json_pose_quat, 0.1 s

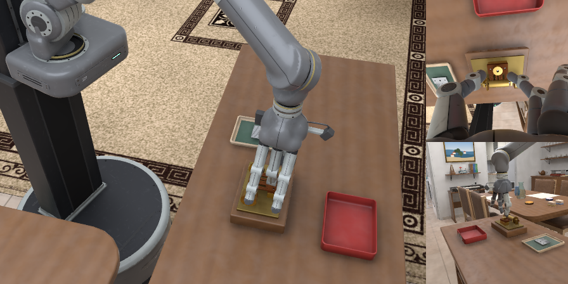R 725 11 120, 0 0 -100, 17 -99 0, 44, tips 0 -35 176, 30 123 159, 0 32 178, -30 123 159. Camera 977 -684 898, -38 61 -69, 85 53 0
{"arm": {"position": [0.725, 0.011, 0.120], "rotation": [0.001, 0.996, 0.085, -0.002], "gripper": 0.044, "thumb": [0.000, -0.035, 0.176], "index": [0.030, 0.123, 0.159], "middle": [0.000, 0.032, 0.178], "ring": [-0.030, 0.123, 0.159]}}

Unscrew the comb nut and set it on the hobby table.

{"arm": {"position": [0.724, 0.011, 0.119], "rotation": [-0.001, 1.000, 0.003, -0.001], "index": [0.030, 0.125, 0.156], "middle": [0.000, 0.033, 0.178], "ring": [-0.030, 0.125, 0.156]}}
